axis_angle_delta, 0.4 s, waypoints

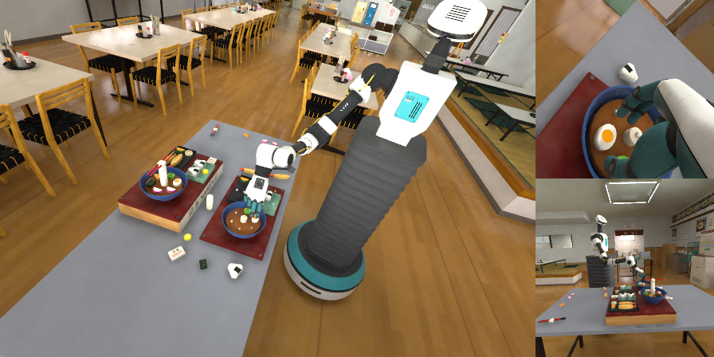R 564 -361 882, -1 0 -100, 96 27 -1, 48, tips 15 15 124, 24 78 125, 6 79 125, -10 40 65, -21 39 59. Base. Camera 1190 -119 1602, -72 -26 -64, -47 87 17

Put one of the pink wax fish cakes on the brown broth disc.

position: -3.3 -2.8 0.9; rotation: -0.01 -0.03 -1.00 3.1; gripper: 5.0; thumb: 0.0 -0.1 0.0; index: 0.0 0.1 0.0; middle: 0.0 0.1 0.0; ring: 0.0 0.0 0.1; little: 0.0 0.0 0.0
base: 0.0 0.0 0.0
